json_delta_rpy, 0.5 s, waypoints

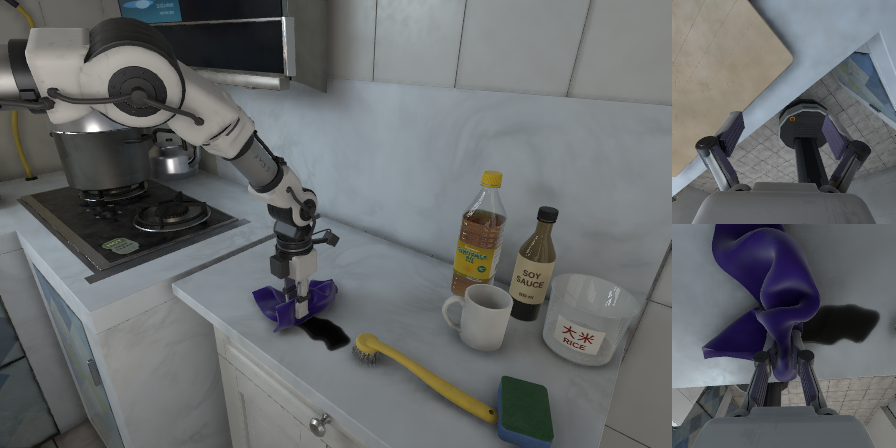R 360 -763 26, 0 0 -100, -74 -67 0, 15. L 680 248 188, 0 0 -100, 0 -100 0, 96. Camera -262 -792 497, 90 -7 -42, -7 -100 1

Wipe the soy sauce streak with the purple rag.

{"right": {"position": {"x": -15.8, "y": -16.6, "z": -3.2}, "rotation": {"roll": 0.1, "pitch": 0.1, "yaw": -0.1}, "grip": 0.08}, "left": {"position": {"x": 0.1, "y": -0.7, "z": 0.2}, "rotation": {"roll": 0.0, "pitch": -0.1, "yaw": 0.0}}}
